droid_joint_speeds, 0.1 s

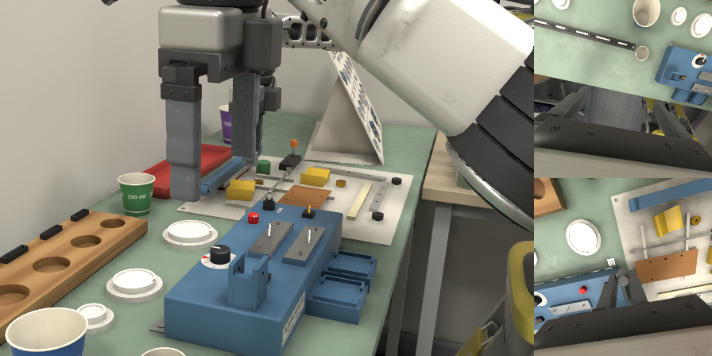R joints 86 37 -84 98 -92 95 61, 458 -144 959, 0 -1 -100, 0 -100 1, 20. L joints 158 85 -127 116 -71 115 -147, 302 394 1113, 0 0 -100, 0 -100 0, 110. Torso joints 406. Base. Camera 122 837 1261, 28 -90 -32, -95 -31 4

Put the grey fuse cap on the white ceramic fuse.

[-0.02, -0.26, 0.00, 0.34, 0.00, 0.02, 0.60, 1.00, 0.00, 0.00, 0.00, 0.00, 0.00, 0.00, 0.00, 0.00, 0.000, 0.000, 0.000, 0.00]
